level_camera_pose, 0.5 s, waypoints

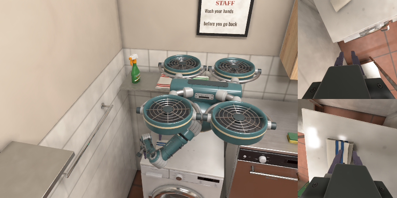R 25 1322 1384, -3 97 -24, 11 24 96, 33. L -68 1240 1099, -1 98 19, 84 11 -53, 24. Camera 2225, -3 56 83, 100 5 0
R506831596497597476511524596033 L483810525499598519584511447024

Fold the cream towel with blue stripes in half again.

R504835596494598482530519594022
